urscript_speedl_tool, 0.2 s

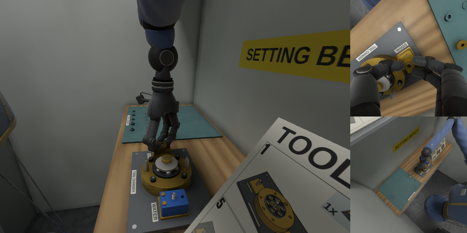R -30 272 435, 0 100 0, 44 0 90, 17, tips 0 -21 158, 15 17 160, -15 18 160. Camera 328, 2 37 93, 100 -5 0

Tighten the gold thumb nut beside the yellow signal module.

speedl(in_tool([0.002, 0.000, 0.001, 0.00, 0.00, 1.82]), a=5)
rq_move(231)
set_thumb([0.000, -0.020, 0.005])
set_index([0.000, 0.015, 0.007])
set_middle([0.000, 0.019, 0.006])
